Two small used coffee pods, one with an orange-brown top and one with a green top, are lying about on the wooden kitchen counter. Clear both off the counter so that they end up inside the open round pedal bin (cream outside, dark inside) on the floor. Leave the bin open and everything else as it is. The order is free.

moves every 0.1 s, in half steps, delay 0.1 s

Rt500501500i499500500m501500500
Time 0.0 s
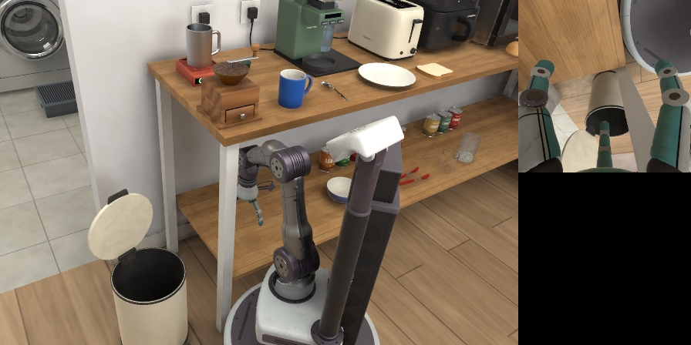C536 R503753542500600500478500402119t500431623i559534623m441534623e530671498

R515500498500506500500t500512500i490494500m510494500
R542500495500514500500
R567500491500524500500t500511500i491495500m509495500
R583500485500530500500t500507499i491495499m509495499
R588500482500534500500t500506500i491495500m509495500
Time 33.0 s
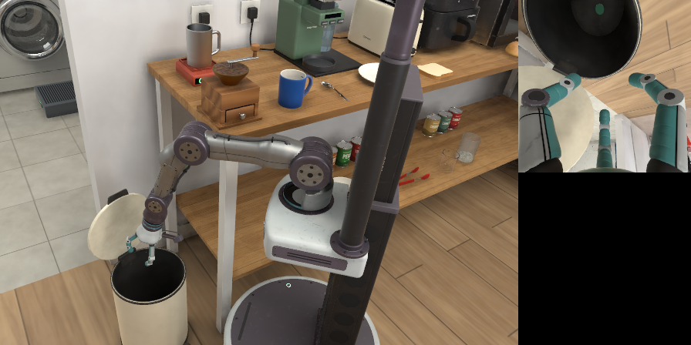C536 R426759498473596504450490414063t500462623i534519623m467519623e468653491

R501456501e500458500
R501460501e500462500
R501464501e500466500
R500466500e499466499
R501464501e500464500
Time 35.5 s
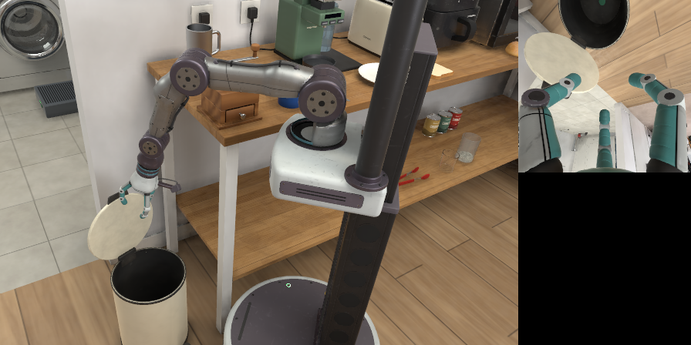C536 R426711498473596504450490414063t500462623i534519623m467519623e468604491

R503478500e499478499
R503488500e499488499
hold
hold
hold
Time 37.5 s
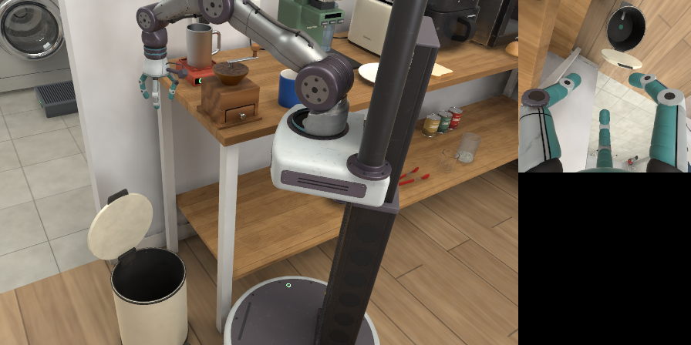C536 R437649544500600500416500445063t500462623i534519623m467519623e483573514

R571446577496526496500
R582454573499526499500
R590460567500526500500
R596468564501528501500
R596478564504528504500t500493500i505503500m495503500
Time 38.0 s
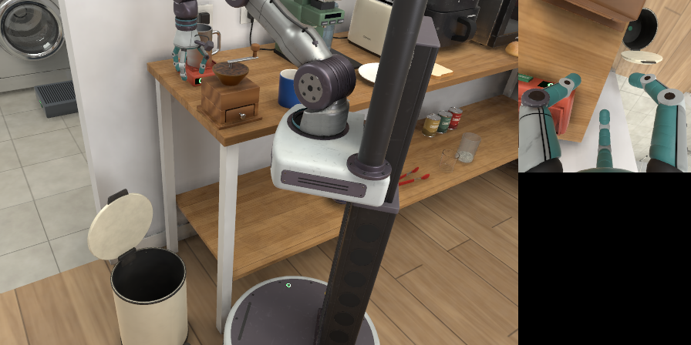C536 R460635564501600498405501469063t500462623i534519623m467519623e497564525

R596486564507528507500t500482500i515509500m484509500
R596490567509528508500t500481500i518511500m481511500
R591496576513528509500
R584500583518528510500t500491500
R575502591522526512500
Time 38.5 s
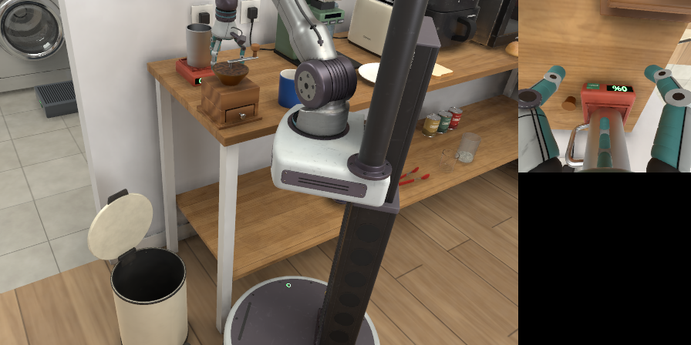C536 R481634581496600507400496491103t500443623i551529623m449529623e510558529

R566504597526522513500
R555510603529520513500
R544514604529516513500
R528522589525512509500t500501500
R512526570520506507500
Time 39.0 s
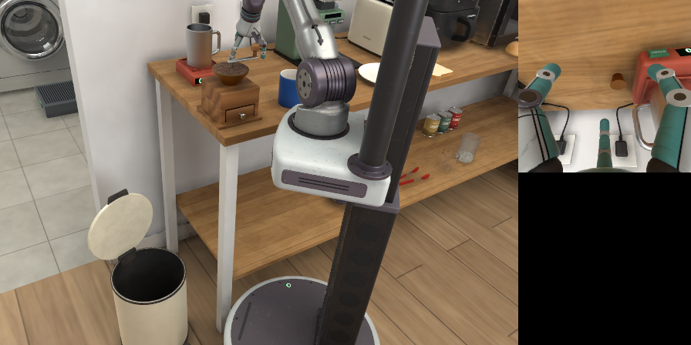C536 R495636606489595530401486507108t500439623i552530623m447530623e519562537

R502518540513502504500
R499506516
hold
hold
hold
hold
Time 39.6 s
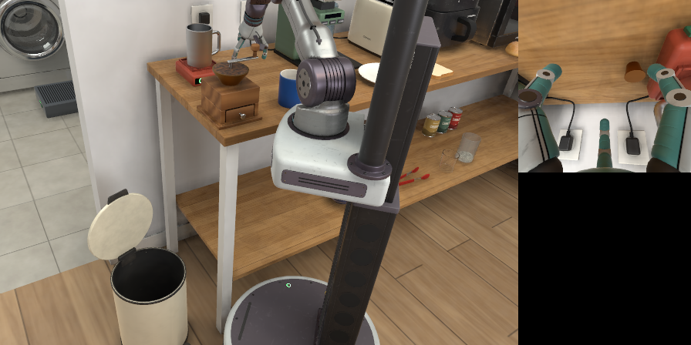C536 R496639614488592537402483508107t500440623i552530623m447530623e520568541

R500500497
R498500496
hold
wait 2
R493516505
R484532512500498500500
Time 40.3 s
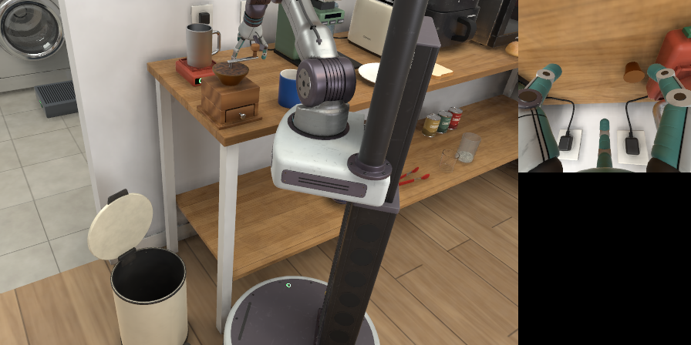C536 R496639613487592537402483508107t500440623i552530623m447530623e520568541

R478540518
R476540521500496500500
R473536521
R472532523501496501500
R476522521
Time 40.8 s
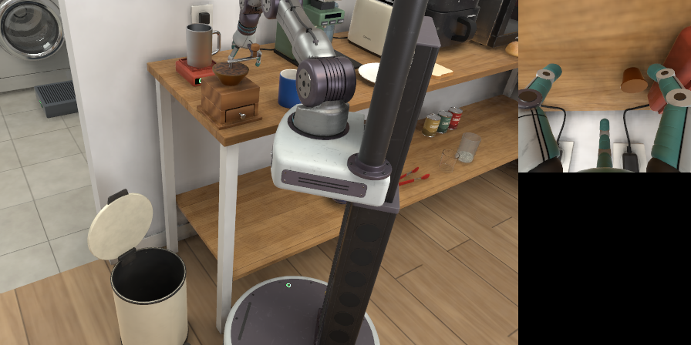C536 R490649619487592536402484506107t500440623i552530623m447530623e516584546

R481514515t500505500i495497500m505497500
R489506506501498501500
R494504500t500510500i490494500m510494500
R497502497t500502501i496498501m504497501
R497502497t500506501i491495501m509495501
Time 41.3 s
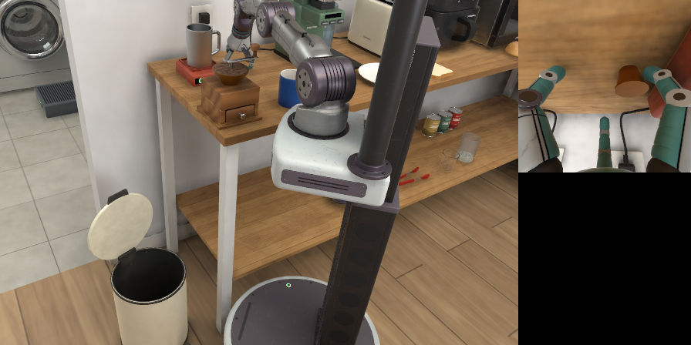C536 R486652622486592537401483504096t500445623i547527623m453527623e515592548

R497500497t500505500i495497500m505497500
R497502495500498500500t500508500i491495500m509495500
R497502495t500508500i491495500m510494500
Rt500508500i490494500m510494500
R497500497t500507500i490494500m510494500
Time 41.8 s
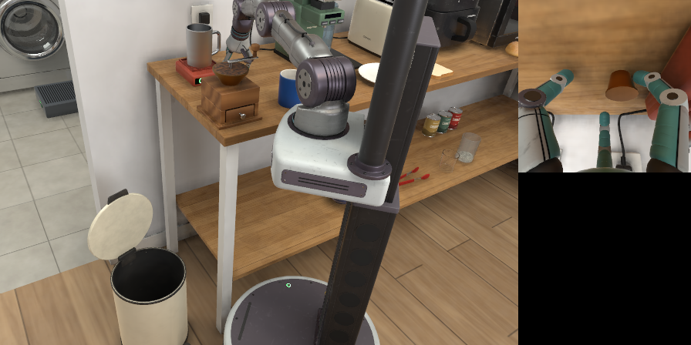C536 R485653621486592537401483503074t500454624i537521623m463521623e514591547

R497500497t500507500i496497500m505497500
Rt500509500i495497500m504497500
R500500497t500503499i495497499m504498499
Rt500507498i489494497m511494497
Rt500503499i497499499m503499499
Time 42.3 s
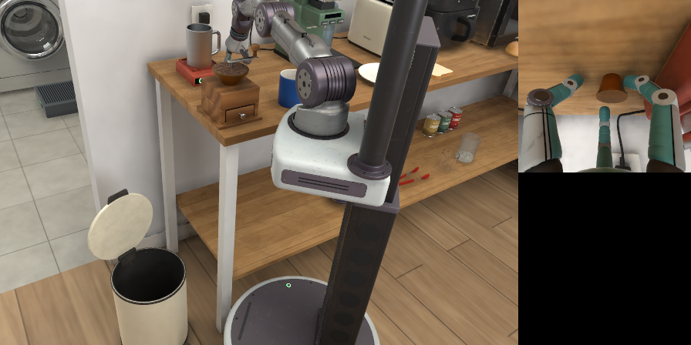C536 R485653621485592537401483503052t500465624i527516623m473516623e514591547

Rt500508499i494497499m506496499
Rt500501501i505503502m495503502
Rt500500501i504502501
R501498499m495503501
hold
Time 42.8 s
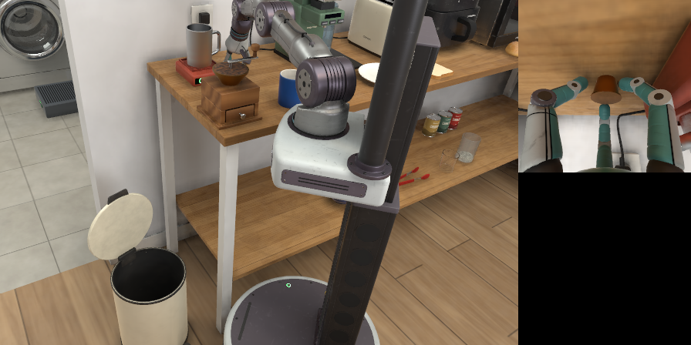C536 R485653621485592537401483503044t500470623i524514623m476514623e514591547

hold
hold
R496500499499504501500t500503499i497498499m503498499
R491504498497508503500t500506498i493496498m508495498
R494506497496506502500t500505500i496498500m504498500
R499504499i497498501m503498501
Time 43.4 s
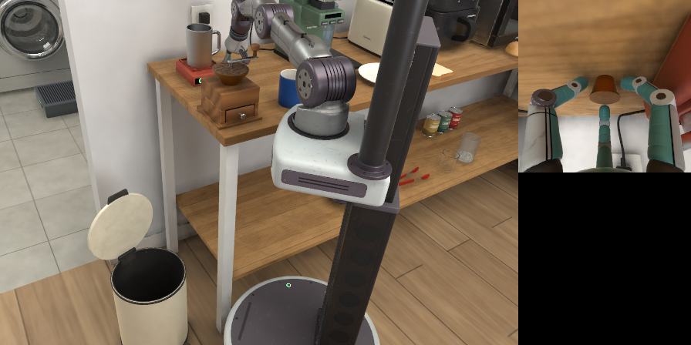C536 R484654621485592536402482506042t500472623i524514622m476514622e513593547

Rt500499501i501500501m500500501
Rt500504499i495497498m506497498
Rt500502499i498499499m503499499
Rt500506499i494496498m506496498
Rt500501501i501500501m502499501
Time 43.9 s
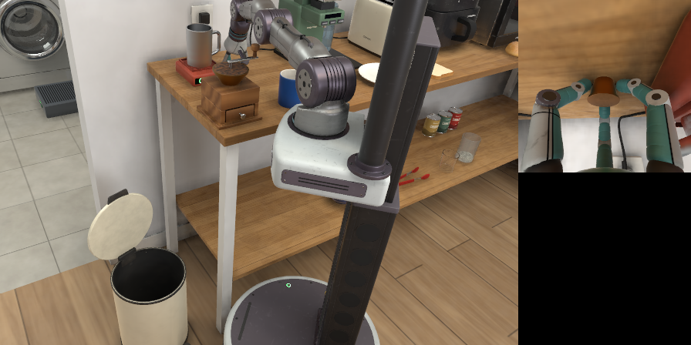C536 R484654621486593535402482507032t500476622i519511622m481511622e513596548

Rt500498501i502501501
Rt500501500i500500501m499500501
Rt500504498i495497498m504498498
Rt500508498i491495497m507496497
Rt500505499i493496498m505497498
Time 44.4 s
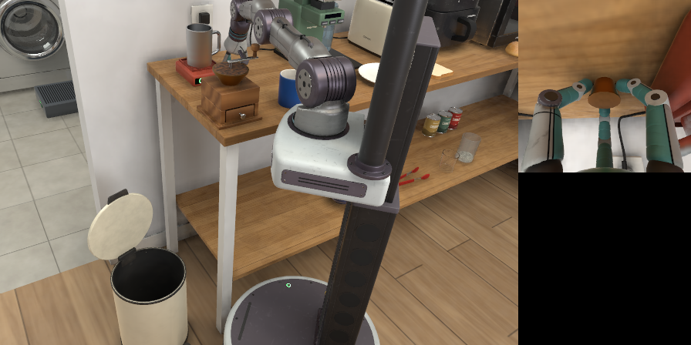C536 R484654621486593535402482507030t500477623i519511623m482510623e513596548

Rt500505498
R501494499t500505498i493496498m504497498
R507482493t500506498i493496497
R516466482500502500500m505497498
R519454466
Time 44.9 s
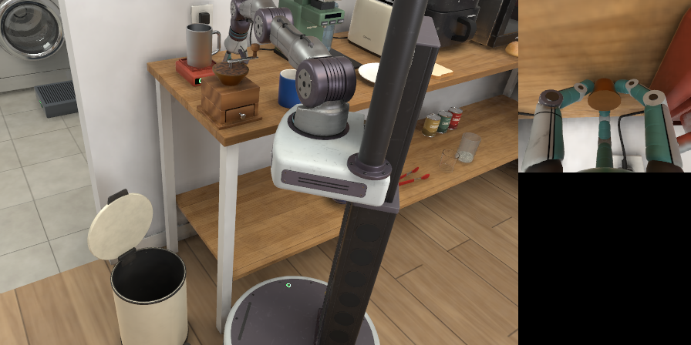C536 R485652620486593535402482507027t500478622i518510622m484509622e514588547

R517448454497500500500
R512458457496498499500i493495497
R506480476t500507497i491495496m506496497
Ri491494496m507496497
R500500500i491494496
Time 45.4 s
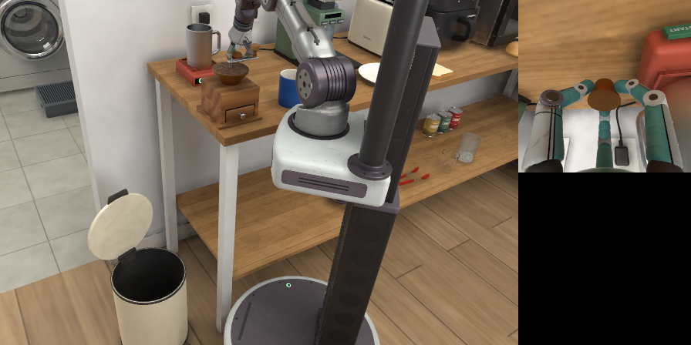C536 R488643612486593534402483507026t500478623i518510622m485509622e516573542

Ri491494496
R499490483499498499500
R497476455494496497500
R489464428493492496500
R478460408488486495500t500506498i492495496m505497498
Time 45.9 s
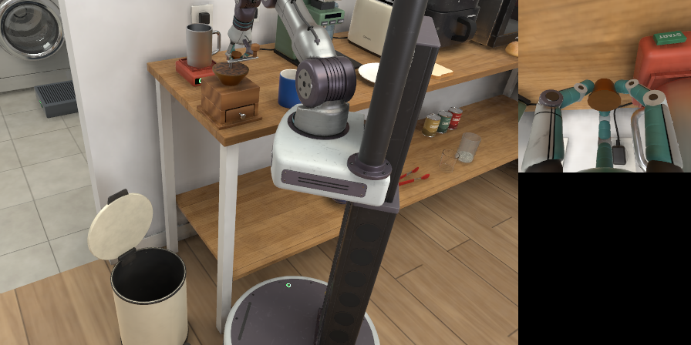C536 R487642609487594532402484506026t500479622i518510622m485509621e516569540

R463464397485482492500t500507498i491494496m506496498
R452470398484480491500t500508497i490493495m507496497
R439478403482478490500i491493496
R430484408482474490500i491493496
R421490414484472488500i491493496
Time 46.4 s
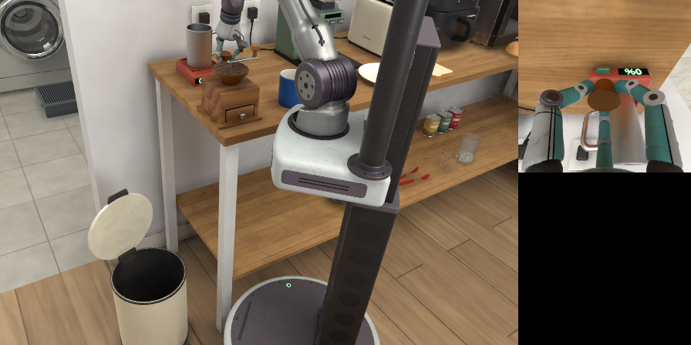C536 R478633584488597519401490493026t500479622i518510622m485509622e511556528

R419494417484472488500
R417502415487472488500
R417512415490472491500i491493496
R423522415493472493500i491493496
R433532413496474496500i491493496
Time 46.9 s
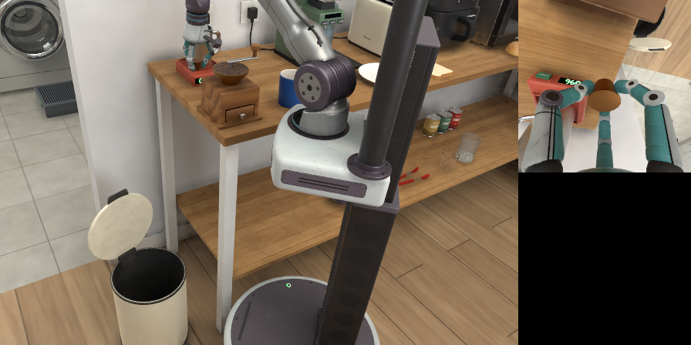C536 R455634560496600504406497467026t500479622i518510622m485509622e496560520

R444544412499474499500i491493495
R451556414501474501500i491493495
R459566417502476504500i491493495
R467574420503476505500i491493496
R473578422505478510500i491493496
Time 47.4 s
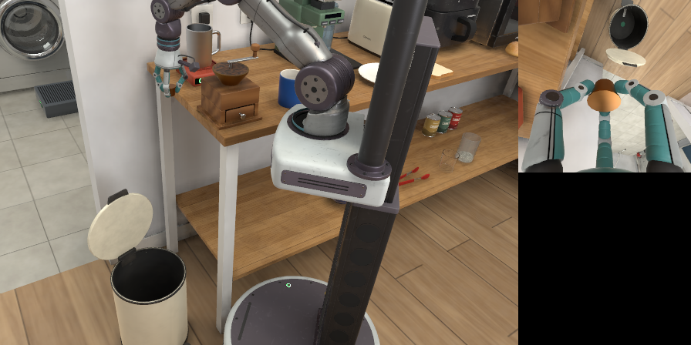C536 R443646541496600503414498448026t500479622i518510622m485509622e488562512

R477580426506478511500i491493496
R478582429505478512500i491493496m506496497
R479586430505480512500i491493496m506496497
R479588430503480511500i491493496m506496497
R481590432503480511500i491493496m506496497
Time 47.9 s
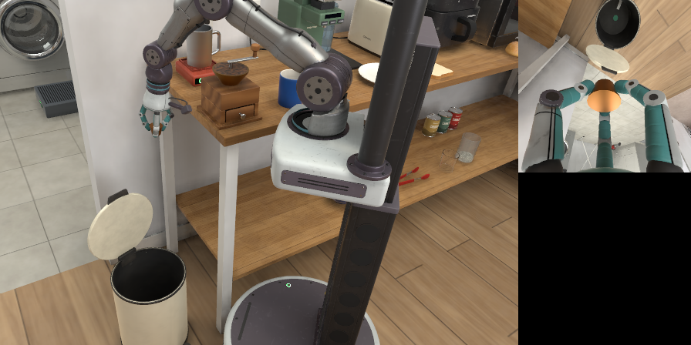C536 R436668522486599506427494432026t500479622i518510622m485509621e480569504

R481590435503480511500i491493496m506496497
R482590436503480511500i491493496m506496497
R482590439502482510500i491492496m506496497
R481594443502484510500i491492496
R483590453500486508500i492492496
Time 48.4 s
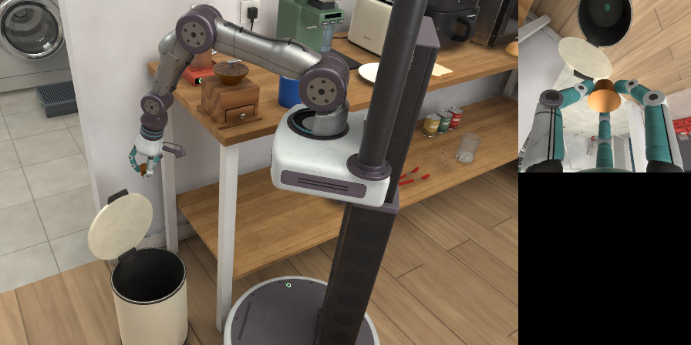C536 R430691505477597505441490420025t500479622i518510622m485509621e471586496

R487578467500490506500i492492496
R492552482i492492495
R497524495500498503500i492492495
Ri492492496m506496498
Ri492492496
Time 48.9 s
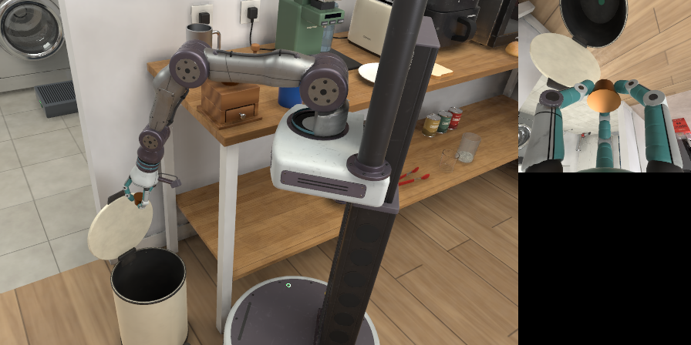C536 R427708498473596504447489416025t500479622i517510622m485509621e468602491

Ri492492496
Ri492492496m506495497
Ri492492496m506495497
R502498504i492492496m506495497
Ri492492496m506496497
Ri492492496m506496497
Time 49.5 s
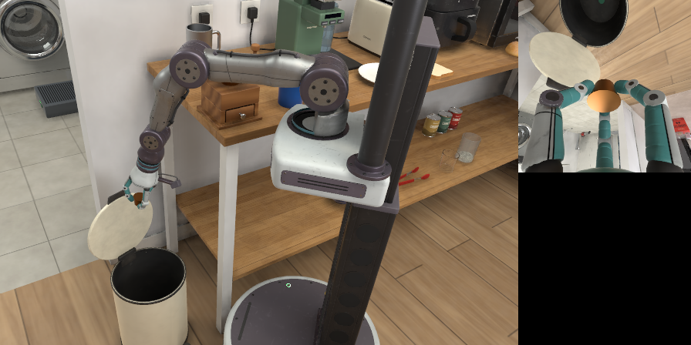C536 R427708498472596505447489416025t500479622i518510622m485509622e468602491

Ri492492496m506496497
Ri492492496m506496497
Ri492492496m506496497
R501504501i492492496m506496497
R501512501i492492496m505496497e500512500
R501520501i492492496m505496497e500522500
R503528500i492492496m505496497e500530500
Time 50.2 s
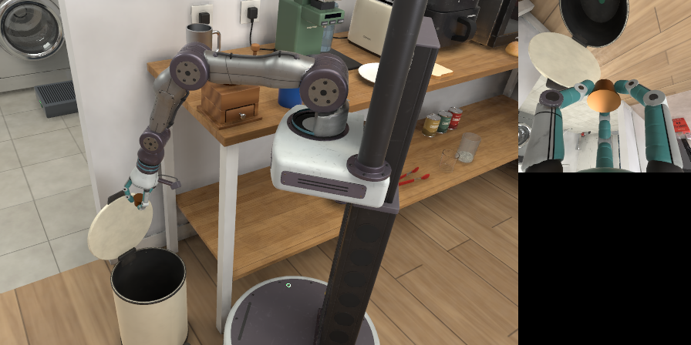C536 R427710498472596505447489416025t500479622i518510622m485509622e468603491

R503538500i492492496m505496497e500538500
R501546501i492492496m505496498e500546500
R501552501i492492496m505496498e500554500
R503552503t500508497i492492496m505496498e500554500
R501550501i492492496m505496498e500550500
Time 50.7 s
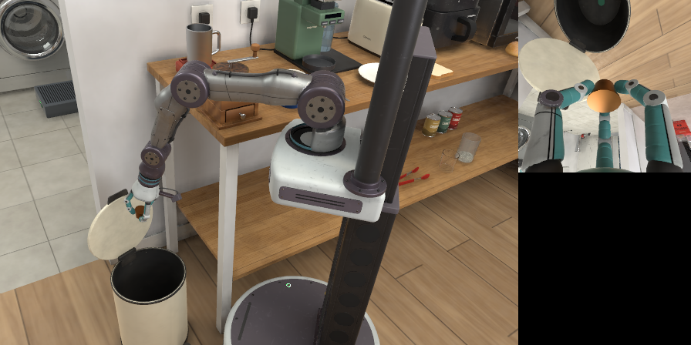C536 R427722498473596504447489416026t500479622i517510622m485509622e468614491

R501548501i492492496m505496497e500548500
R501546501i492491496m505495497e500546500
R501544501i492491496m505495497e500544500
R501542501i492491496m505496498e500544500
R501540501i492491496m505496498e500542500
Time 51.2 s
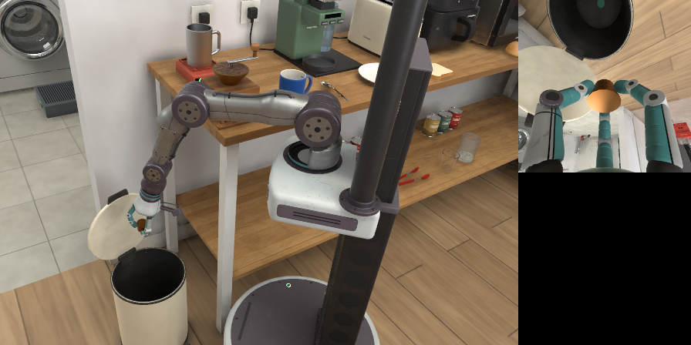C536 R427734498472596505447489416025t500479622i518510622m485509621e468627491

R501538501i492491496m505496498e500540500
R501538501i492491496m505496498e500540500
R501540501i492491496m505496498e500540500
R501540501i492491496m505496498e500540500
R501538501i492491496m505495498e500540500
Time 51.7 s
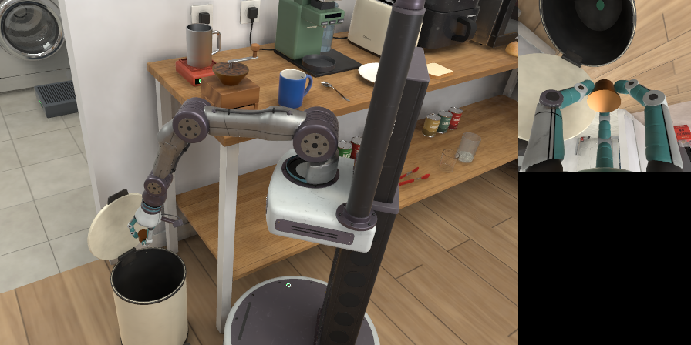C536 R427746498472596505447489416026t500479622i517510622m485509622e468640491

R501536501i492491496m505495498e500538500
R501536501i492491496m505495497e500538500
R501534501i492491496m505495497e500536500
R503534500i492491496m505495497e500536500
R503532500i492491496m505496498e500532500
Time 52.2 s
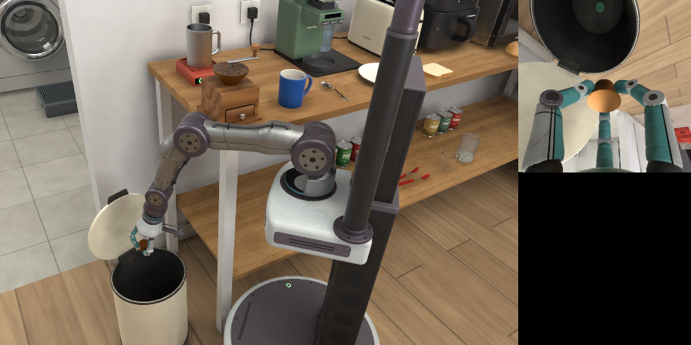C536 R427755498472596505447489416025t500479622i518510622m485509622e468648491

R501530501t500509497i492491496m505496498e500530500
R501530501i492491496m505496498e500530500
R501530501i492491496m505496498e500532500
R501530501i492491495m505495497e500532500
R501526501i492491495m505495497e499528499
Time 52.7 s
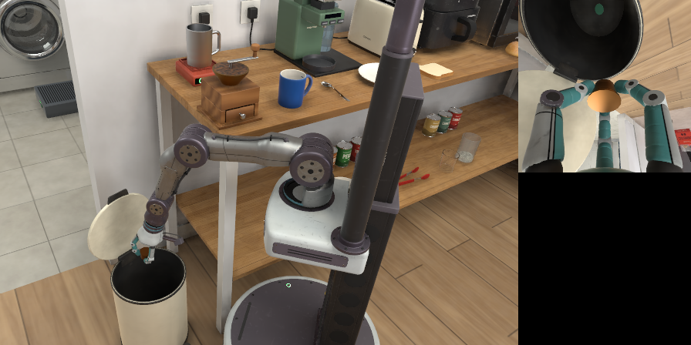C536 R427763498472596505447489416025t500479622i518510622m485509622e468656491

R501526501i492491495m505495497e499528499
R500528500i492491496m505496498e500530500
R500532500i492491496m505496498e500534500
R501532501i492491496m505496498e499534499
R501532501i492491495m505495497e500534500
